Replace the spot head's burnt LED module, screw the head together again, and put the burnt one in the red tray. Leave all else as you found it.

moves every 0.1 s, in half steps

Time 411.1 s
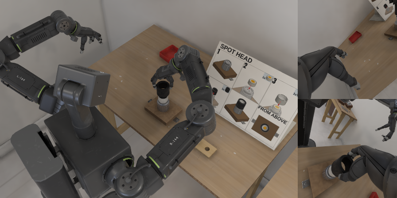C549 R509745482500600500401500516048t512509604i519570605m506569605r492536547l482535543e539705408 L429725527500600500422500438081t513510603i519411604m505410605r491461582l481454586e353692468

Lr500506475l501513465
Lr500500490l500501484
Lr500500496l501500496
R503498492500502500500 L505500493500502500500t500495501i500508501m500506500l501500498
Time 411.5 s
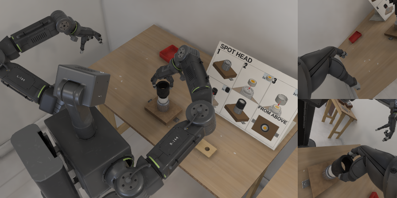C549 R509745482500600500401500516048t512509604i519570605m506569605r492536547l482535543e539705408 L429725527500600500422500438081t513511603i520411604m505410605r491467557l482468552e353692468

R512498481500504500500 L515502490500504500500t500489501m500511500
R526498466500508500500 L531506481500508500500t500489501m500511500
R540498448501512501500e544492444 L547508472500512500500t500494500i500505500m500505500
R552498435501516501500 L562512464500518500500t500495500m500502500
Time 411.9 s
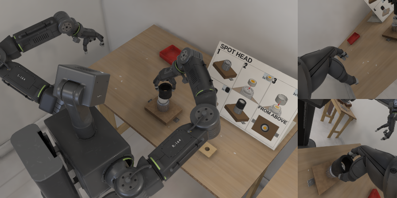C549 R512745478500600500402500520048t512509604i519570605m506569605r492536547l482535543e543705403 L434726525500600500420500441067t513500604i520420605m505421605r492467555l482467550e354692470

R558498424500518500500t502522497 L572516460500520500500t500483500i500511500m500509499r500499498l500500498
R563498420500520500500 L577518458501522499500t500496500i500501500m500502500r500499500l500500499
R566498417500520500500e547494405 L580520455501522499500t500503500m500499500l500500501
R566500417500522500500 L582520454501522499500r500500501l500500501
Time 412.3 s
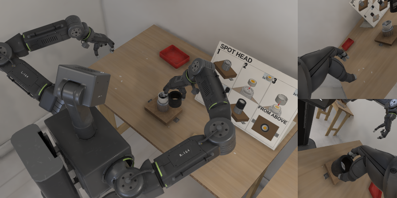C549 R521745467500600500404500529048t512508604i519570605m506569605r492536547l482535543e552704387 L444729520500600500414500449053t513491605i520426606m505426605r492466555l482467549e358694478

R566504417499522501500 L580520455500522500500m500498500
R566510417499520501500e529504407 L580518455499522499500e547532574
R566514417499520501500 L580518455499522499500
R562518423500520500500 L579516456499522499500e563564583
